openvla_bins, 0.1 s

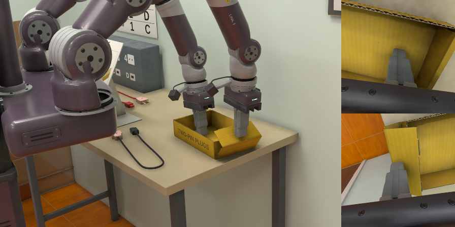R 184 47 1315, 2 91 41, -50 -35 79, 0. L 93 53 1489, 14 96 23, -49 -13 86, 0. Base. Camera 1374, -7 -94 -34

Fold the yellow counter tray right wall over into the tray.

123 125 135 123 130 124 0 128 128 128 128 128 128 0 128 128 128
